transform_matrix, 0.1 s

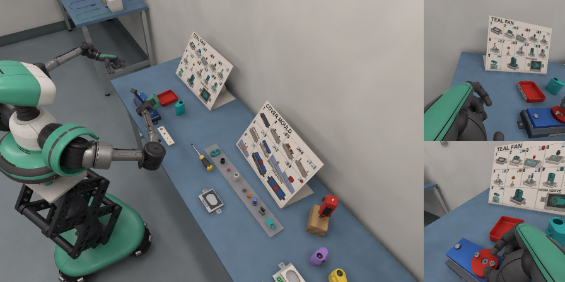R 598 -14 83, 15 69 -71, 98 -18 4, 12, tips 15 28 124, 15 66 126, 7 43 74, -10 41 66, -21 39 60. L 666 250 142, -20 -70 -68, -96 27 0, 30, tips 16 -16 107, 16 -78 108, 6 -43 74, -10 -40 66, -22 -39 59. Base. Camera -232 -983 1237, 54 34 -77, 55 -84 1
right matrix: 0.103 0.983 0.149 0.598 0.706 -0.178 0.685 -0.014 0.700 0.035 -0.713 0.083; gripper: 0.012; thumb: 0.015 0.028 0.124; index: 0.015 0.066 0.126; middle: 0.007 0.043 0.074; ring: -0.010 0.041 0.066; little: -0.021 0.039 0.060
left matrix: -0.186 -0.961 -0.202 0.666 -0.654 0.275 -0.705 0.250 0.733 0.001 -0.680 0.142; gripper: 0.030; thumb: 0.016 -0.016 0.107; index: 0.016 -0.078 0.108; middle: 0.006 -0.043 0.074; ring: -0.010 -0.040 0.066; little: -0.022 -0.039 0.059
base: 0.000 0.000 0.000

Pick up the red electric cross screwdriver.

right matrix: 0.102 0.983 0.150 0.599 0.706 -0.178 0.685 -0.014 0.700 0.036 -0.713 0.092; middle: 0.006 0.043 0.074; little: -0.022 0.039 0.059
left ring: -0.010 -0.040 0.065; little: -0.021 -0.039 0.059
